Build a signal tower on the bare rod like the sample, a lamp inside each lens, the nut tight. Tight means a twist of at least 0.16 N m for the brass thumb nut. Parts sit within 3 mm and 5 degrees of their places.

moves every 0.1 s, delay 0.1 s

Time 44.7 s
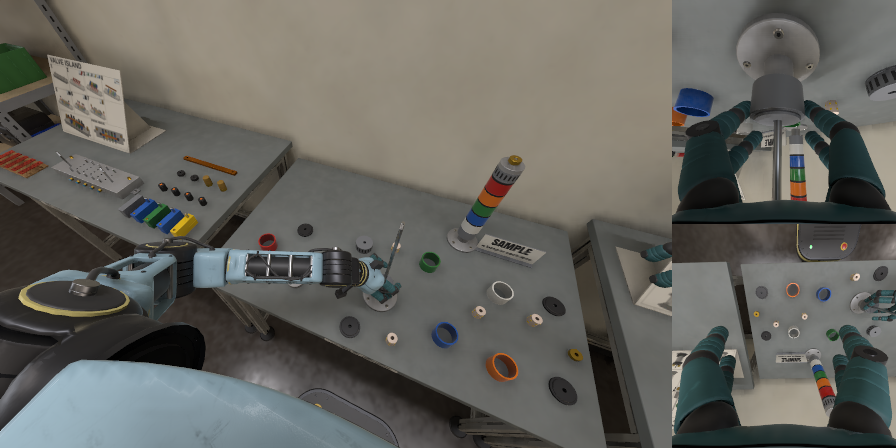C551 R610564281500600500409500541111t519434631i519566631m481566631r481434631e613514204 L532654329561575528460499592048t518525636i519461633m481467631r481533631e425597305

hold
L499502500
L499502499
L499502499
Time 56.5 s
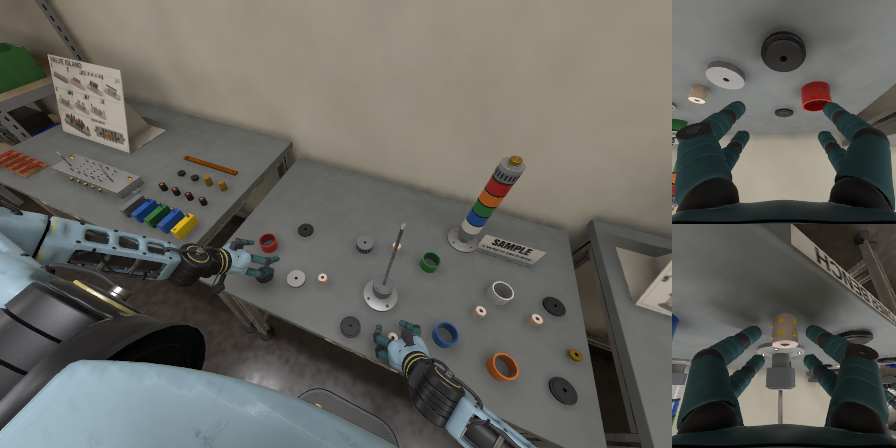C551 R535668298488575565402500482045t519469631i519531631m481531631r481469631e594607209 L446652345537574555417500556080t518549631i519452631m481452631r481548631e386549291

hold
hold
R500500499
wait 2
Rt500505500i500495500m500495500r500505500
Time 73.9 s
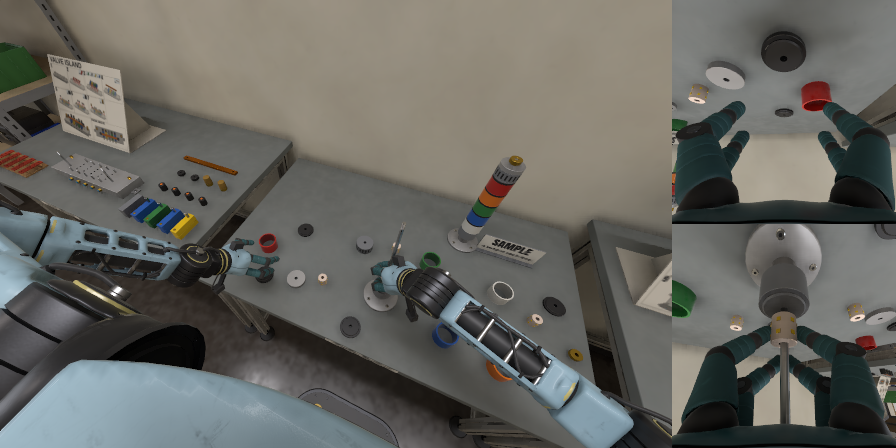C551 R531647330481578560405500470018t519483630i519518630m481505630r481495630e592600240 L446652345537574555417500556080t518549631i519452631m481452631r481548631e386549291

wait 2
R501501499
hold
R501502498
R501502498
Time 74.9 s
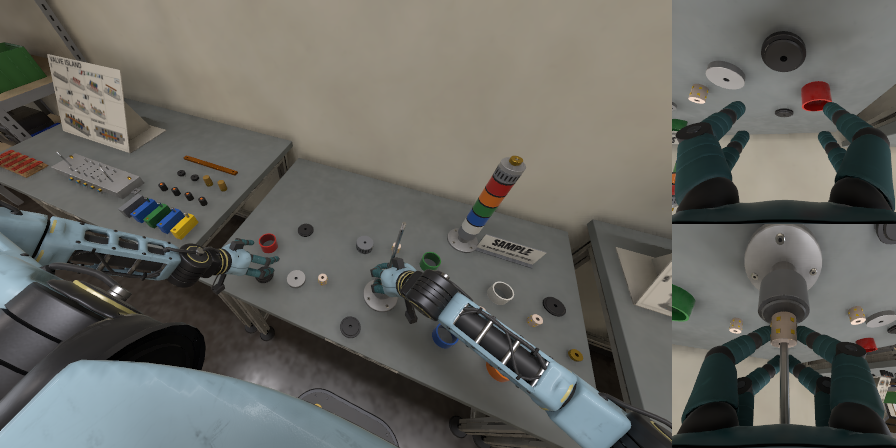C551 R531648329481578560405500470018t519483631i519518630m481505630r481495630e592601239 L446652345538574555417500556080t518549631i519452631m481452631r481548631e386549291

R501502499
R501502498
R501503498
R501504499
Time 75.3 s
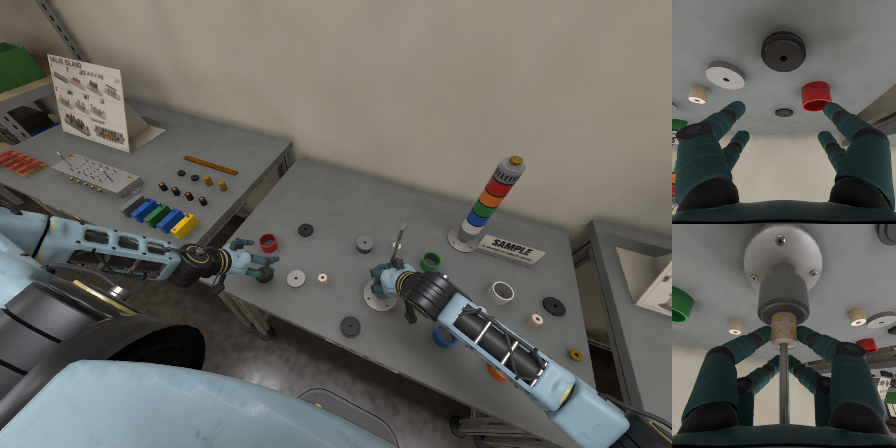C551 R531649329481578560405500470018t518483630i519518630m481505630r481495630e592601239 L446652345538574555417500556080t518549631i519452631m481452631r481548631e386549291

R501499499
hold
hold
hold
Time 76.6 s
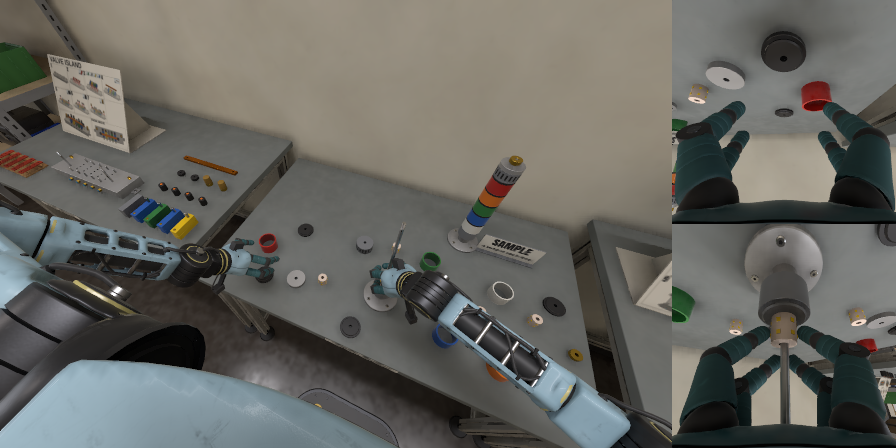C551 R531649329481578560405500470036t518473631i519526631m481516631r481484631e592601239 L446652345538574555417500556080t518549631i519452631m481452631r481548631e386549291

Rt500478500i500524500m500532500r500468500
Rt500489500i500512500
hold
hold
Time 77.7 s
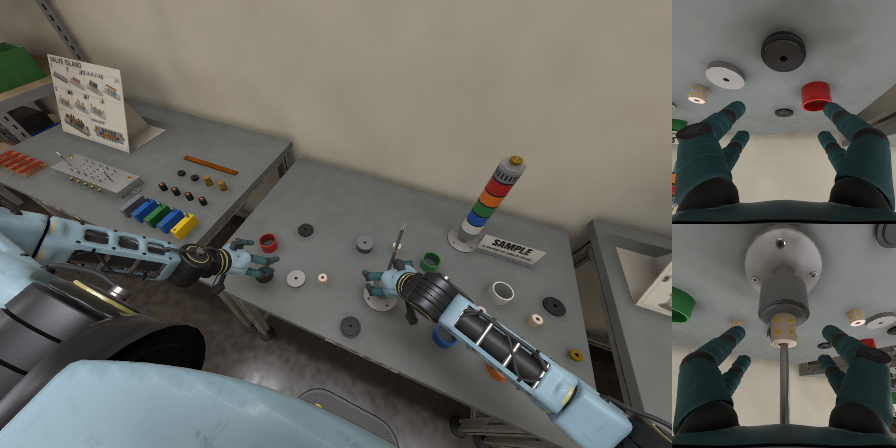C551 R532649328481578560405500470079t518452631i519548631m481548631r481452631e594601237 L446652345538574555417500556080t518549631i519452631m481452631r481548631e386549291

R513492464
R518491459500501500500
R527493465501504500500
R536496476501508500500
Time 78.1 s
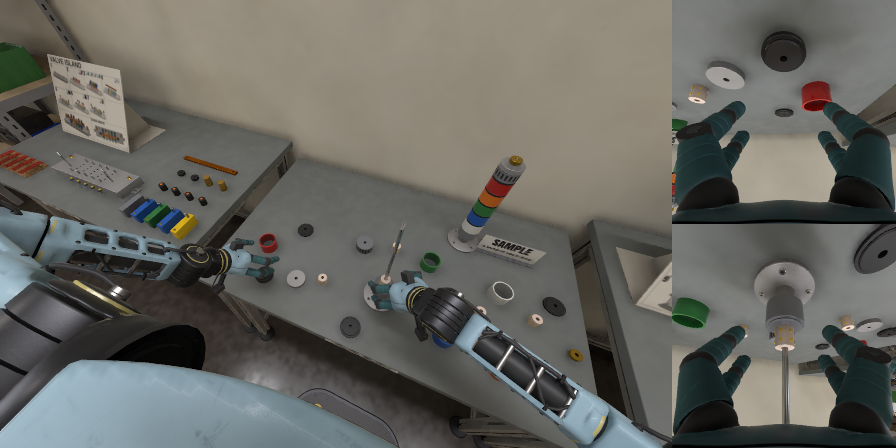C551 R535646318481578560405500470079t518452631i519548631m481548631r481452631e599600230 L446652345538574555417500556080t518549631i519452631m481452631r481548631e386549291

R544501490501510500500
R549504501501512500500
R551505507501512500500
R551505509501512500500
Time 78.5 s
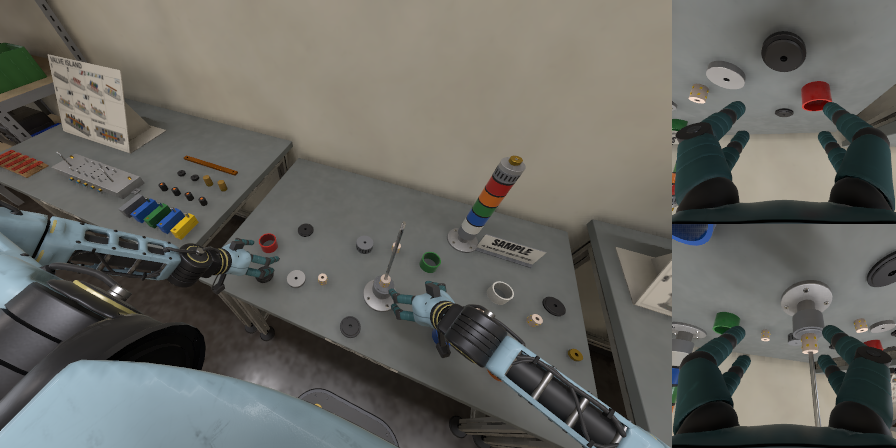C551 R550646314488577563402500481079t518452631i519548631m481548631r481452631e606595220 L445652345538574555417500556080t518549631i519452631m481452631r481548631e386549291

R551505509501512500500
R550505508502512500500
R551505508502512499500
R551505509501512499500
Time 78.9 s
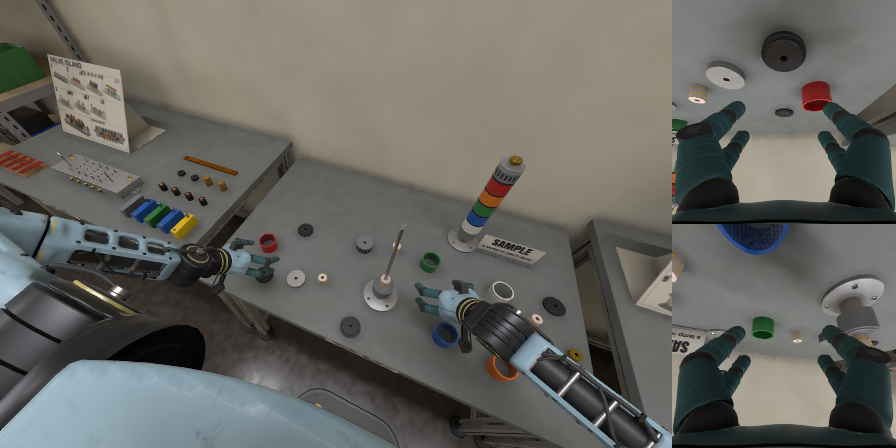C551 R565648317495576565400500493079t518452631i519548631m481548631r481452631e608593218 L445652345538574555417500556080t518549631i519452631m481452631r481548631e386549291

R551505510501512499500
R551505511501512500500
R551505510502512500500
R550505510502512500500
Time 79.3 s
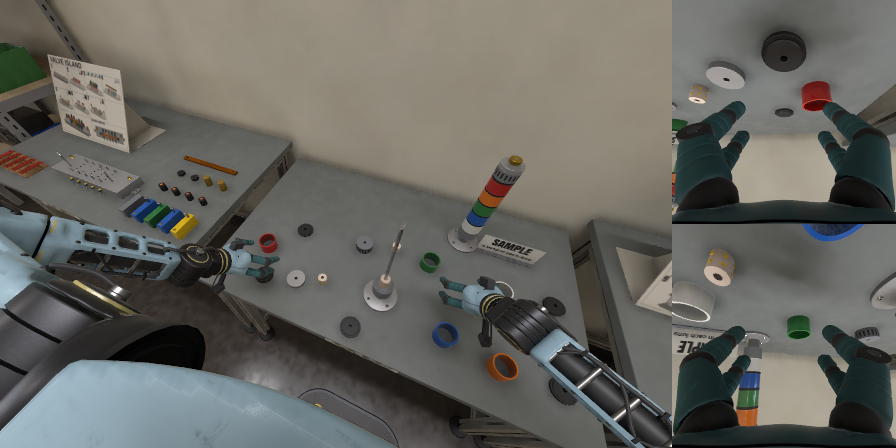C551 R584650321505575565400500508079t518452631i519548631m481548631r481452631e610590216 L445652345537574555417500556080t518549631i519452631m481452631r481548631e386549291

R550504510502512499500
R549504511501512499500
R549505511501513499500
R548507511501513500500
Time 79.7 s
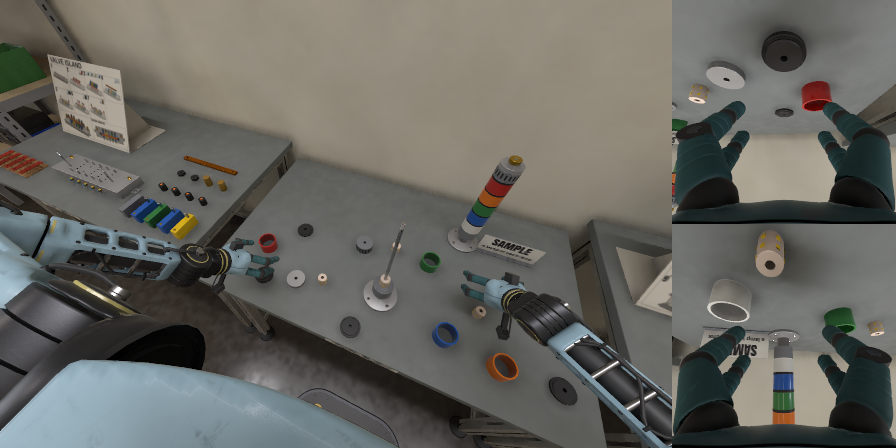C551 R601652325515574565402500522079t518452631i519548631m481548631r481452631e611590218 L445652345537574555417500556080t518549631i519452631m481452631r481548631e386549291

R545514510501512500500
R539522508501510500500
R526529505
R515531502
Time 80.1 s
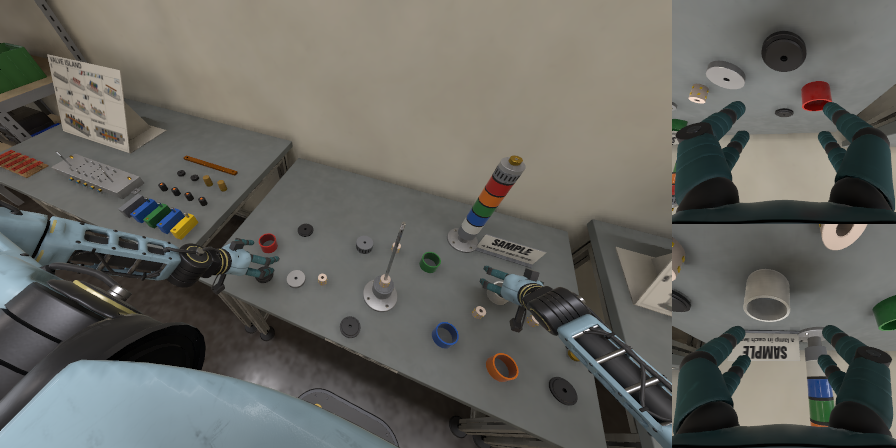C551 R614656328522574564406500533079t518452631i519548631m481548631r481452631e609591220 L445652345537574555417500556080t518549631i519452631m481452631r481548631e386549291

R506526500
R501519498500501499500
R500511498
hold
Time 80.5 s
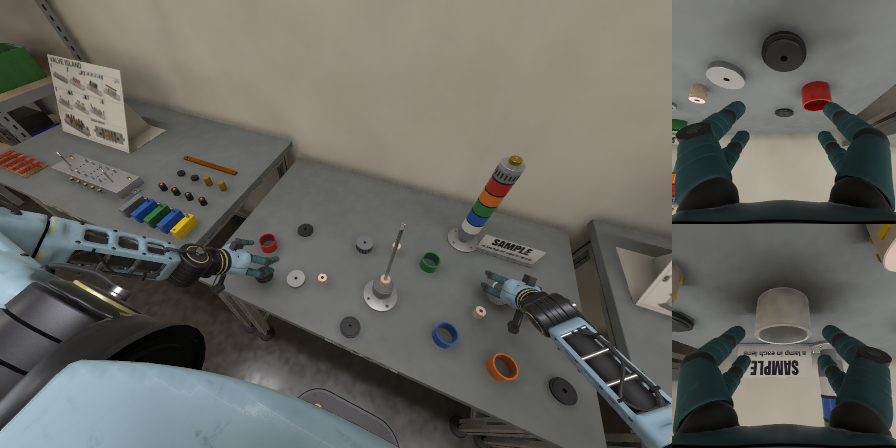C551 R618665328524574563407500536079t518452631i519548631m481548631r481452631e606594223 L445652345537574555417500556080t518549631i519452631m481452631r481548631e386549291

hold
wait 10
Rt500504500i500496500m500495500r500505500
hold
Rt500504500i500496500m500495500r500505500
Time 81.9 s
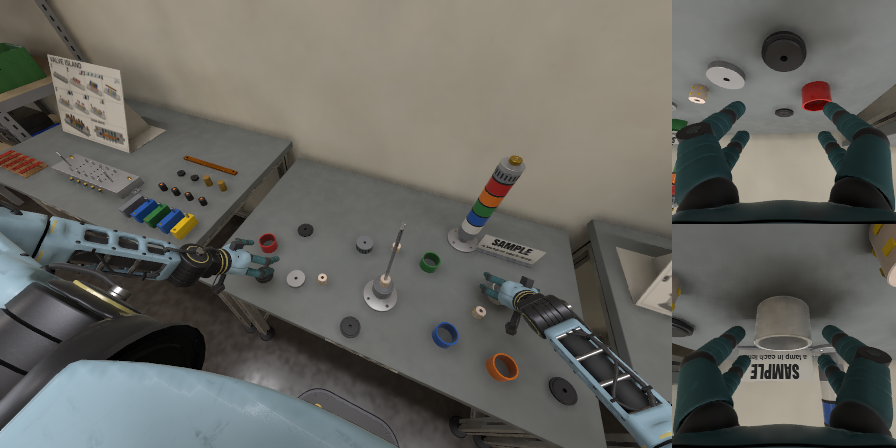C551 R618666328525574563407500536076t518454631i519546631m481546631r481454631e606595224 L445652345537574555417500556080t518549631i519452631m481452631r481548631e386549291

Rt500504500i500496500m500495500r500505500
Rt500504500i500495500m500495500r500505500
Rt500504500m500495500r500505500
Rt500504500i500495500m500495500r500505500
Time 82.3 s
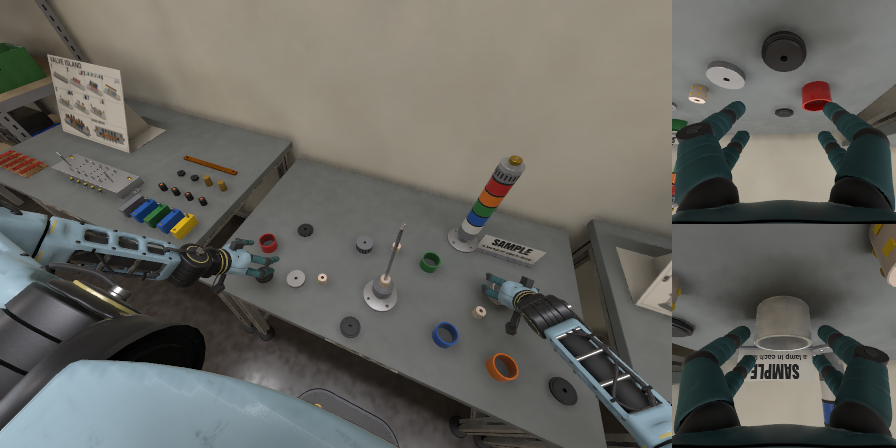C551 R618666328525574563407500536066t518459631i519541631m481540631r481460631e606595224 L445652345537574555417500556080t518549631i519452631m481452631r481548631e386549291

Rt500504500i500495500m500495500r500505500
Rt500504500i500495500m500495500r500505500
Rt500505500i500495500m500495500r500505500
Rt500505500i500495500m500495500r500505500
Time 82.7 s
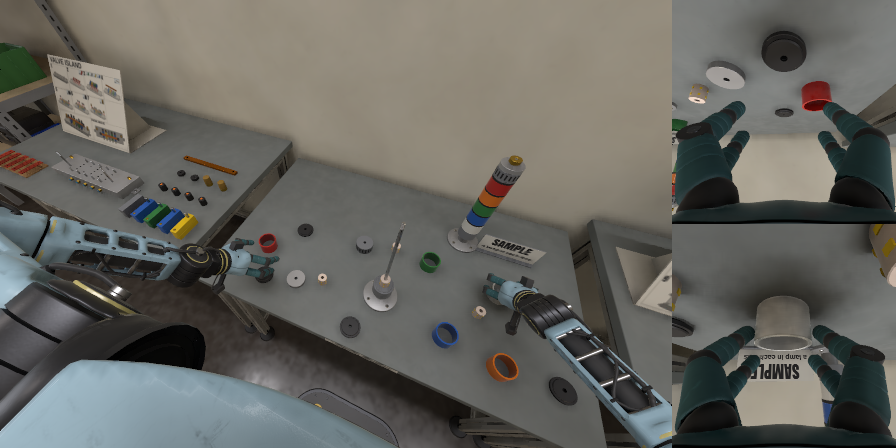C551 R618666328525573563407500536056t518463631i519536631m481535631r481465631e606595224 L445652345537574555417500556080t518549631i519452631m481452631r481548631e386549291

Rt500505500i500495500m500495500r500505500
Rt500500499i500500499m500495500r500505500
Rm500495500r500505500
Rm500495500r500505500
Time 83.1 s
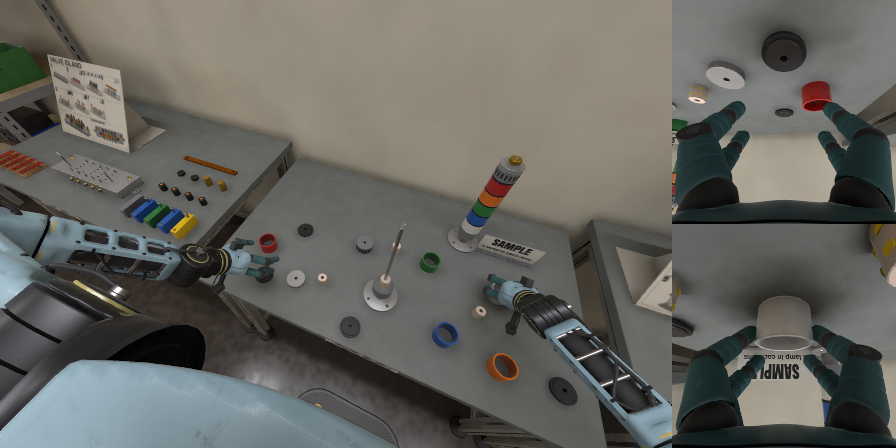C551 R618666328525574563407500536053t518466631i519535631m481529631r481471631e606595224 L445652345537574555417500556080t518549631i519452631m481452631r481548631e386549291

Rm500495500r500505500
Rm500495500r500505500
Ri500500501m500495500r500505500
Rm500495500r500505500
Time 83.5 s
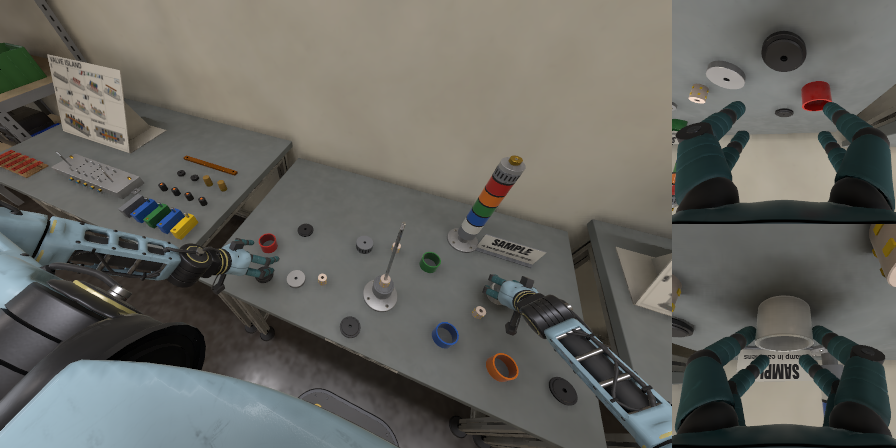C551 R618666328525573563407500536054t518465631i519535631m481524631r481476631e606595224 L445652345537574555417500556080t518549631i519452631m481452631r481548631e386549291

Rm500495500r500505500
Rm500495500r500505500
Rm500495500r500505500
Rm500495500r500505500
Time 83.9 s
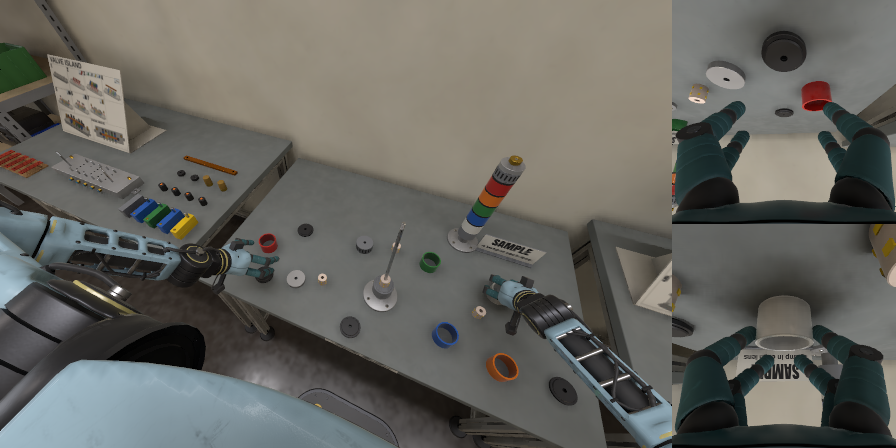C551 R618666328525573563407500536054t518465631i519536631m481518631r481482631e606595224 L445652345537574555417500556080t518549631i519452631m481452631r481548631e386549291

Rm500495500r500505500
Rm500495500r500505500
Rm500495500r500505500
Rm500495500r500505500
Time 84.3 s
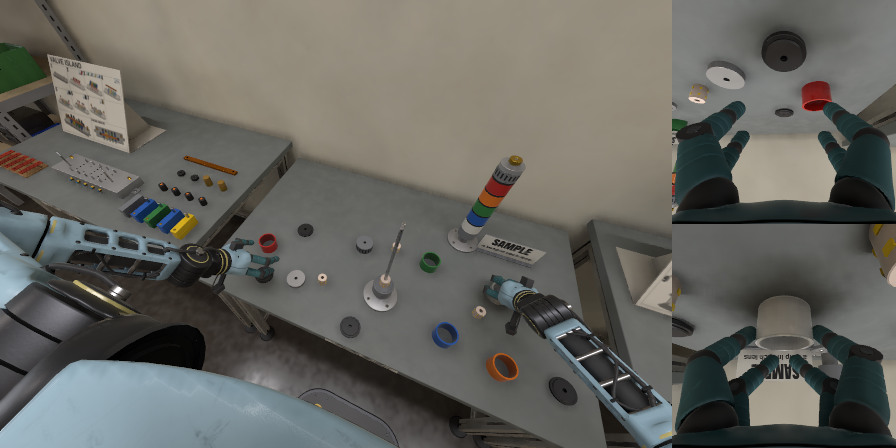C551 R618666328525574563407500536054t518465631i519536631m481512631r481488631e606595224 L445652345537574555417500556080t518549631i519452631m481452631r481548631e386549291

Rm500495500r500505500
Rm500495500r500505500
Rt500501500i500498499m500499499r500501499
Rt500507499i500490498m500492496r500508496
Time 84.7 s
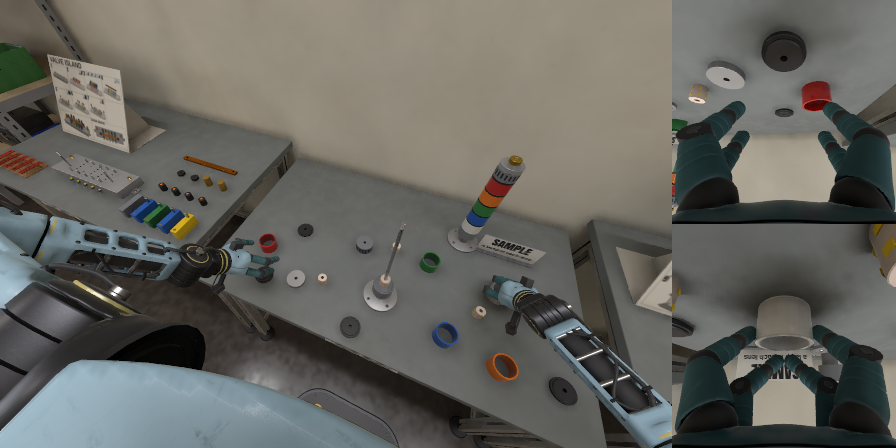C551 R618666328525574563407500536054t518465631i519536631m481507631r481493631e606595224 L445652345537574555417500556080t518549631i519452631m481452631r481548631e386549291

Rt500512498i500482496m500485492r500515492
Rt500514498i500478496m500482491r500518491
Ri500479496m500483491r500517491
Rt500514498m500483491r500517491
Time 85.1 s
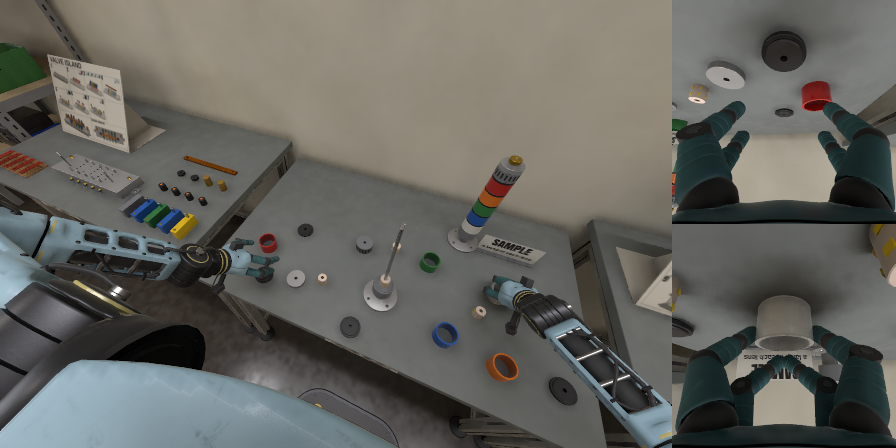C551 R618666328525573563407500536049t518468631i519534631m481505630r481495630e606595224 L445652345537574555417500556080t518549631i519452631m481452631r481548631e386549291

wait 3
R500494499
R499488499
R499477499
R497467500
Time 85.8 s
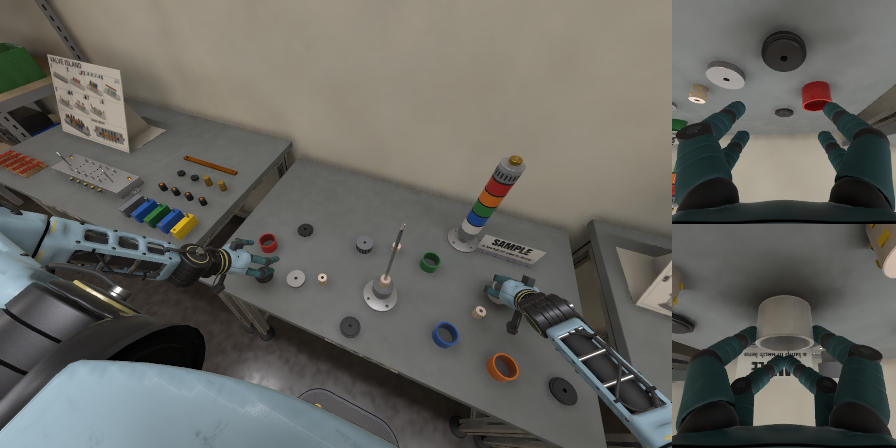C551 R618663328525574563407500536049t518468631i519534631m481505630r481495630e607594223 L445652345537574555417500556080t518549631i519452631m481452631r481548631e386549291

R493459500500497500500
R489455500500495500500
R482455499500492500500
R477456499500491500500
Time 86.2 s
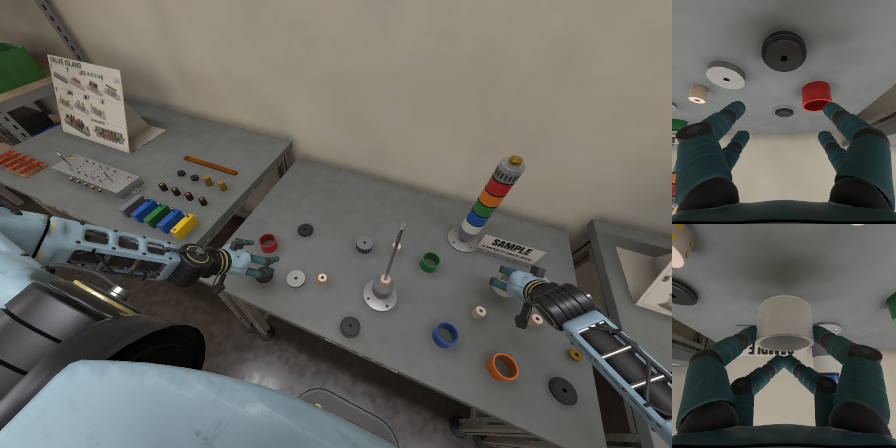C551 R616651329523573564406500533049t518468631i519534631m481505630r481495630e610590221 L445652345538574555417500556080t518549631i519452631m481452631r481548631e386549291

R472459499500490501500
R470459499500490501500
R469460499500490500500
R468460499500490500500
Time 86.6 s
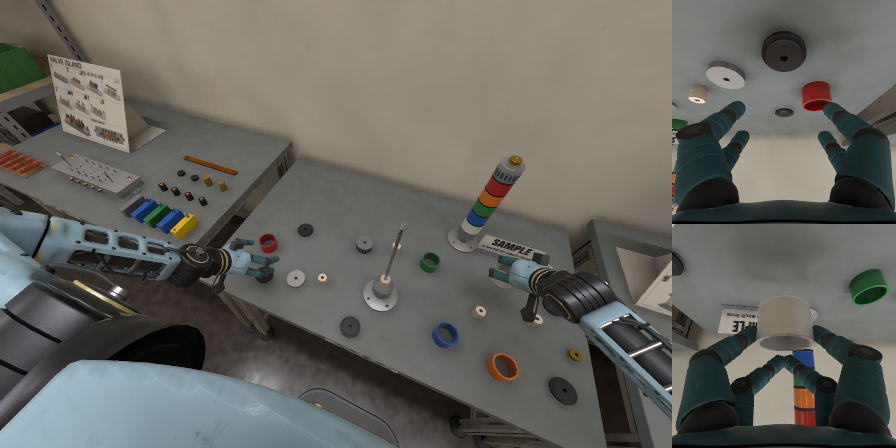C551 R605636329515573566402500522049t518468631i519534631m481505630r481495630e614584218 L445652345537574555417500556080t518549631i519452631m481452631r481548631e386549291

R469460499500490500500
R469461499500490500500
R469460498500490500500
R468460498500490501500
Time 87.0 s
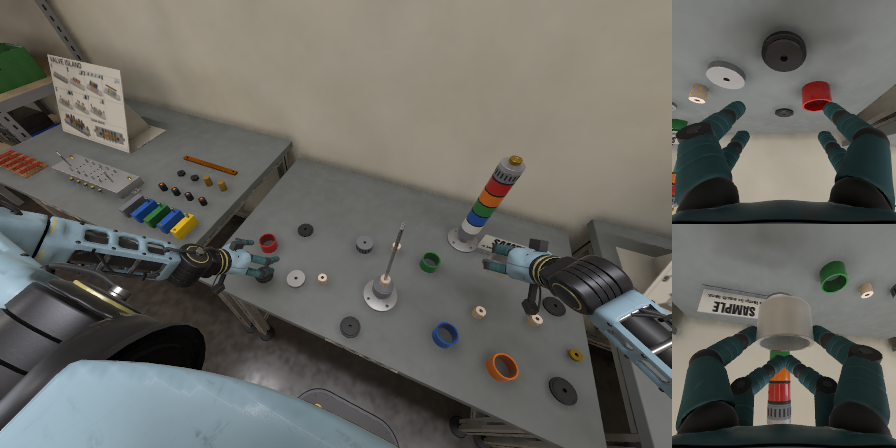C551 R595623329508573567401501511049t518468631i519534631m481505630r481495630e616580219 L445652345537574555417500556080t518549631i519452631m481452631r481548631e386549291

R468459498500490501500
R467459499500490501500
R467459499500490500500
R466460499500490500500
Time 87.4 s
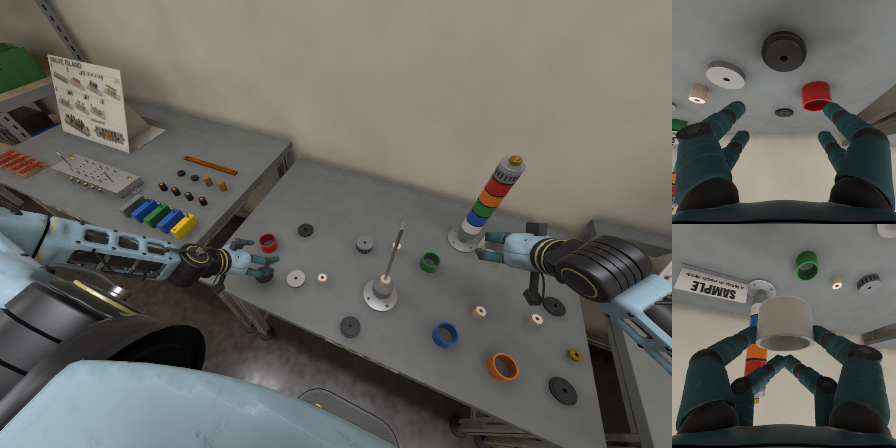C551 R584609328500573568400500500049t518468631i519534631m481505630r481495630e617578222 L445652345537574555417500556080t518549631i519452631m481452631r481548631e386549291

R467459499500491500500
R467459499500491500500
R468460499500490500500
R468461499500490500500e498488523
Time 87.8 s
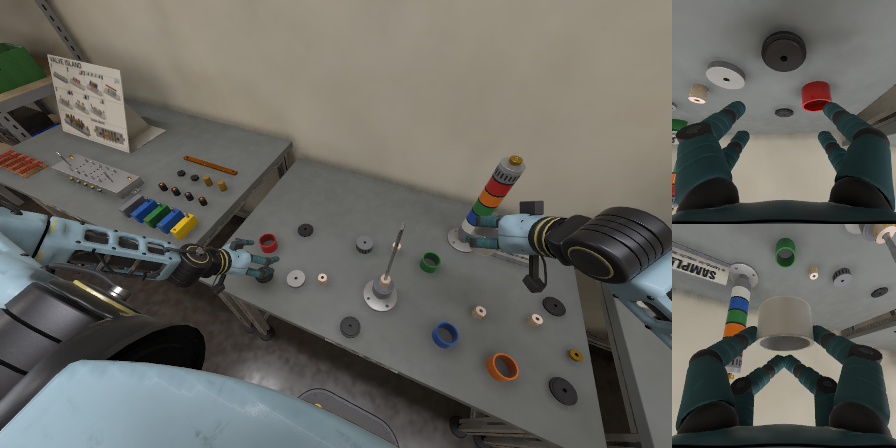C551 R573596328493574567401501490049t518468631i519534631m481505630r481495630e616575229 L445652345537574555417500556080t518549631i519452631m481452631r481548631e386549291

R468462499500490500500
R468462498500490500500
R466464498499490500500
R462468498499490500500
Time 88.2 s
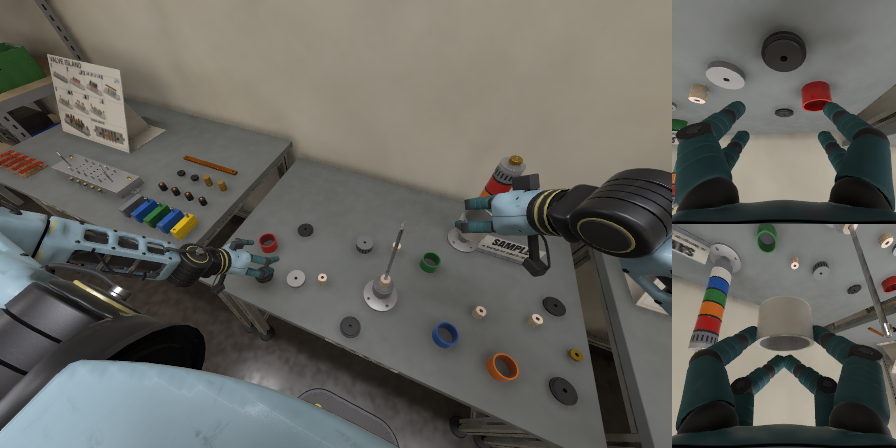C551 R562583328486574566402501478049t518468631i519534631m481505630r481495630e615571237 L445652345537574555417500556080t518549631i519452631m481452631r481548631e386549291

R458476499500491501500
R453485499500493501500
R451493500
R451498500500498500500
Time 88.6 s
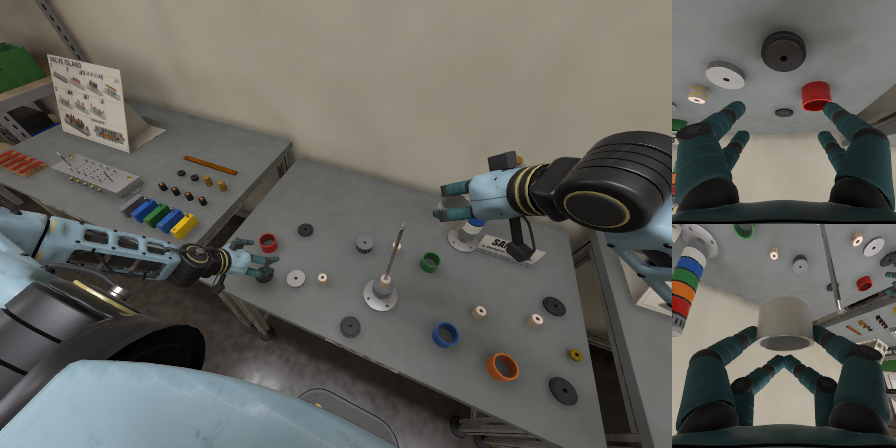C551 R549577328480574564404500471049t518468631i519534631m481505630r481495630e612569245 L445652345537574555417500556080t518549631i519452631m481452631r481548631e386549291

R453502500
R458504499
R471508498
R485509498
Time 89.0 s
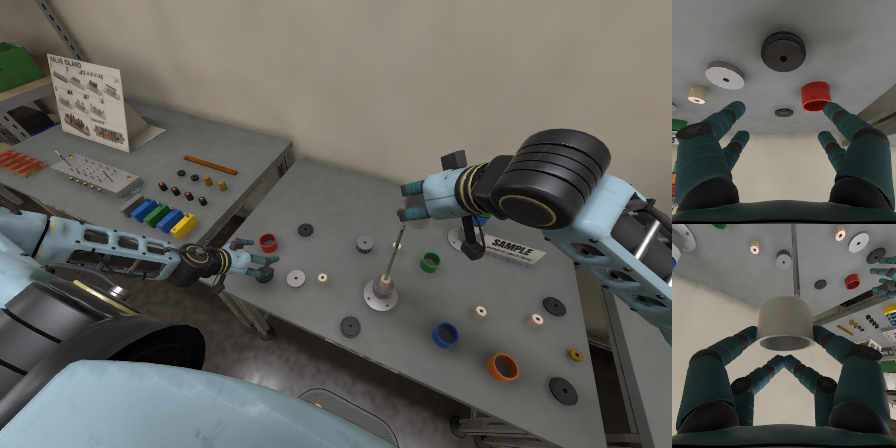C551 R533578329480574564405501470049t518468631i519534631m481505630r481495630e603570257 L445652345537574555417500556080t518549631i519452631m481452631r481548631e386549291

R495507498
hold
hold
hold
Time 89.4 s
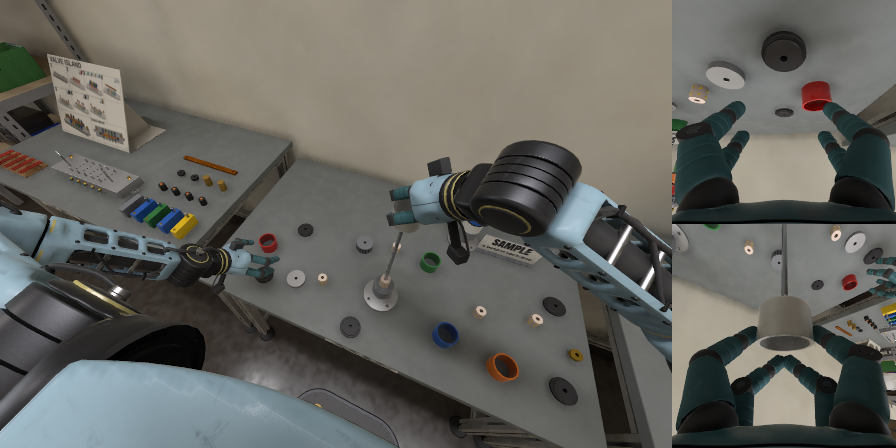C551 R531580329480574564405500469049t518468631i519534631m481505630r481495630e602571257 L445652345537574555417500556080t518549631i519452631m481452631r481548631e386549291

hold
R501502498
R501504498
R501509498
R501513499
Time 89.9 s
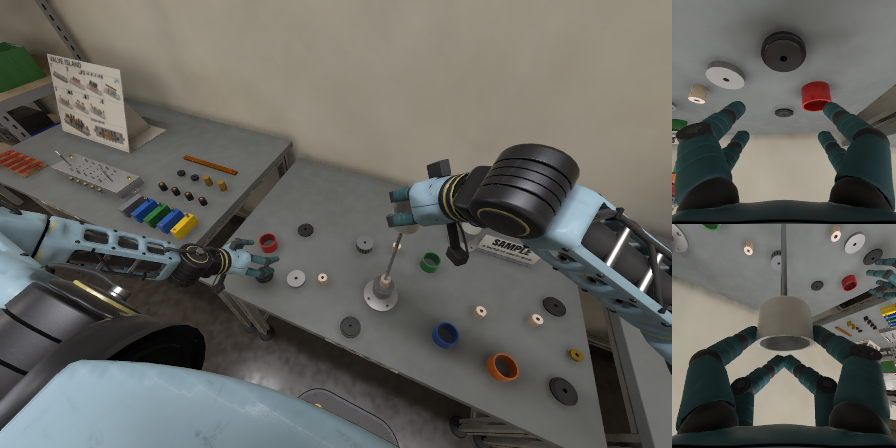C551 R531582328480574564405500469049t518468631i519534631m481505630r481495630e602571256 L446652345538574555417500556080t518549631i519452631m481452631r481548631e386549291

R501519499
R500524499
R500527499
R500528498
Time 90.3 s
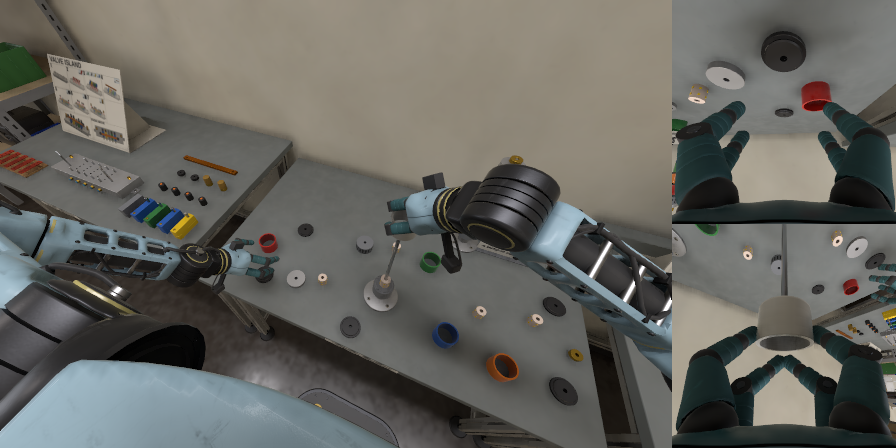C551 R531588329480574564405500469049t518468631i519534631m481505630r481495630e602574255 L446652345538574555417500556080t518549631i519452631m481452631r481548631e386549291

R500529498
R500529498
R501529498
R501528498
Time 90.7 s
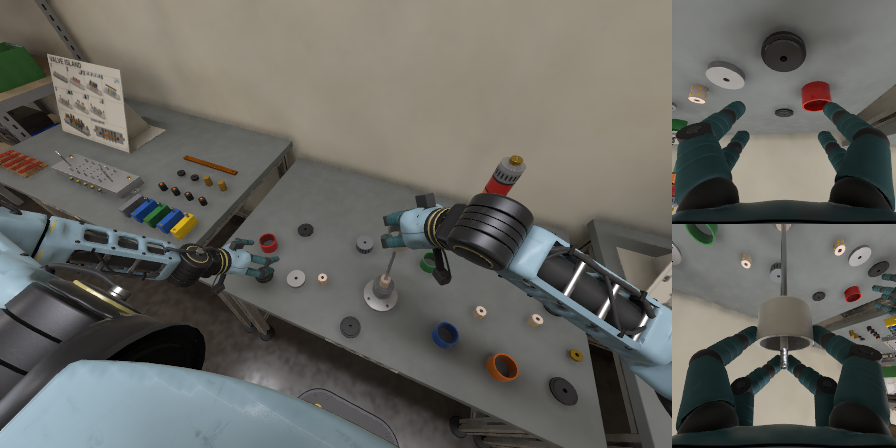C551 R531599329480574564405500469049t518468631i519534631m481505630r481495630e603579251 L445652345538574555417500556080t518549631i519452631m481452631r481548631e386549291

R502527498
R501527498
R501527499
R501527499
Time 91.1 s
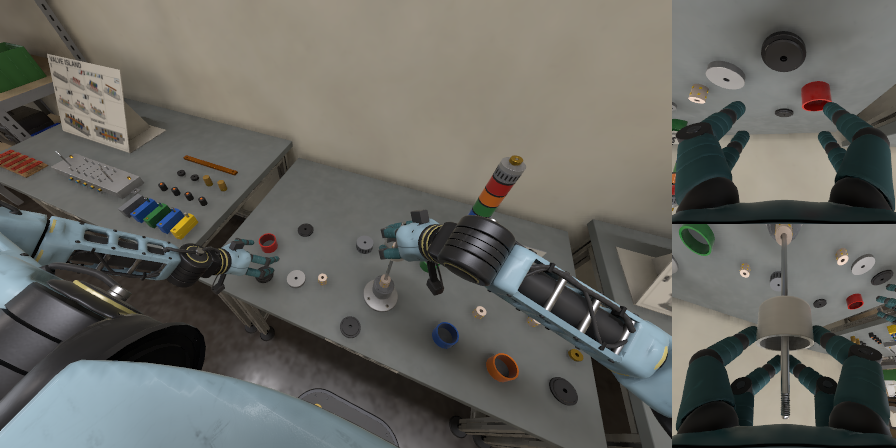C551 R531608329480574564405500469049t518468631i519534631m481505630r481495630e602583249 L445652345537574555417500556080t518549631i519452631m481452631r481548631e386549291

R501527500
R500528499
R500527499
R500528498
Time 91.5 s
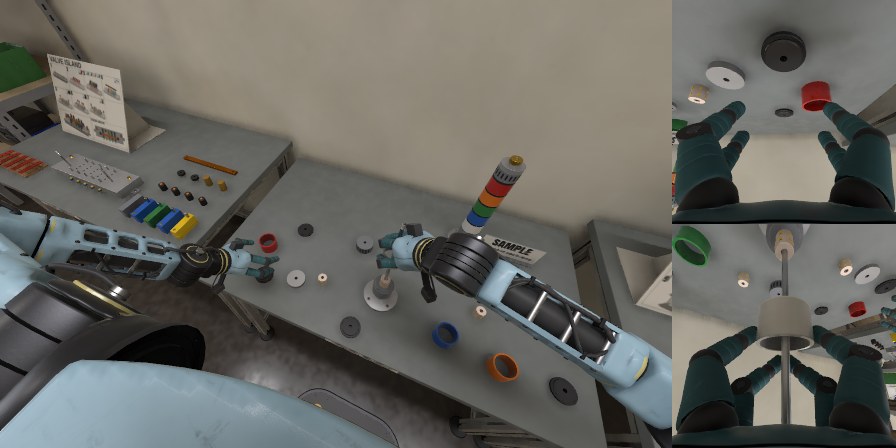C551 R531616329480574564405500469049t518468631i519534631m481505630r481495630e602585247 L445652345537574555417500556080t518549631i519452631m481452631r481548631e386549291

R501527498
R502527498
R502527498
R501528497
